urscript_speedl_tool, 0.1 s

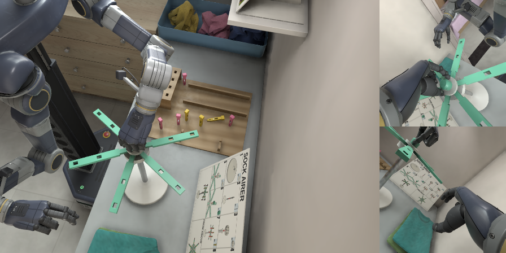R -331 845 188, 56 81 -17, 82 -57 0, 70, tips 15 4 125, 24 89 126, 6 89 125, -10 40 66, -21 39 60. L -140 764 395, 0 100 -1, 53 1 84, 8, tips -4 -30 125, 33 -61 126, 7 -45 70, -10 -41 62, -21 -41 56. Base. Camera 1893, 3 86 51, 100 -3 0

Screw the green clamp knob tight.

speedl(in_tool([0.000, 0.000, 0.000, 0.00, 0.00, 0.00]), a=5) # right
rq_move(67) # right
set_thumb([0.000, 0.000, 0.000]) # right
set_index([0.000, 0.000, 0.000]) # right
set_middle([0.000, 0.000, 0.000]) # right
set_ring([0.000, 0.000, 0.000]) # right
set_little([0.000, 0.000, 0.000]) # right
speedl(in_tool([0.000, 0.000, 0.000, 0.00, 0.00, 0.00]), a=5) # left
rq_move(208) # left
set_thumb([0.061, 0.041, 0.000]) # left
set_index([-0.070, -0.045, -0.001]) # left
set_middle([0.000, 0.000, 0.000]) # left
set_ring([0.000, 0.000, 0.000]) # left
set_little([0.000, 0.000, 0.000]) # left
set_base([0.000, 0.000, 0.00])
